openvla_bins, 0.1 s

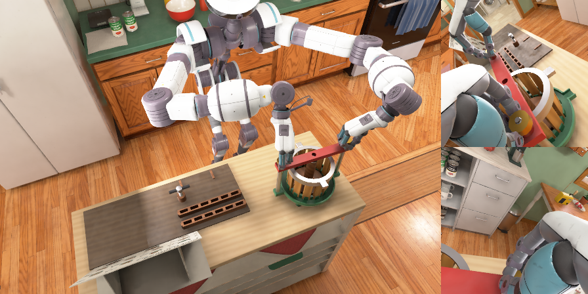R 236 45 1204, 6 63 77, -9 78 -63, 3, tips 32 49 151, 33 65 153, 10 81 155. L 498 -10 1239, 5 63 78, 97 -21 10, 2, tips 21 -49 151, 34 -80 155, 8 -62 150. Base. Camera 1252, -6 -63 -78

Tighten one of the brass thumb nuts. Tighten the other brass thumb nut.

128 128 128 128 128 128 0 128 128 128 128 128 128 128 128 128 128 128 128 129 133 133 1 128 128 128 128 128 128 128 128 128 128 128 128
